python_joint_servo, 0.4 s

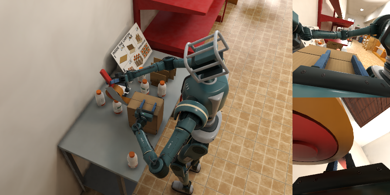R joints 64 8 -72 58 21 42 -100, 597 125 1205, 22 85 48, -88 -4 48, 22. L joints 30 74 -55 124 -13 41 -107, 333 111 1106, 5 -100 -1, -100 -5 0, 66. Torso joints 482. Base. Camera -60 1055 2432, 25 -57 -78, -92 -39 -1
right.servo_j([1.119, 0.148, -1.253, 1.016, 0.365, 0.725, -1.748])
right.gripper.move(0.022)
left.servo_j([0.531, 1.290, -0.964, 2.158, -0.226, 0.714, -1.859])
left.gripper.move(0.066)
torso.move(0.482)
base.move(0.000, 0.000, 0.000)

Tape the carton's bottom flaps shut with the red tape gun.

right.servo_j([1.117, 0.155, -1.252, 1.040, 0.370, 0.700, -1.742])
right.gripper.move(0.000)
left.servo_j([0.518, 1.280, -0.970, 2.144, -0.234, 0.718, -1.875])
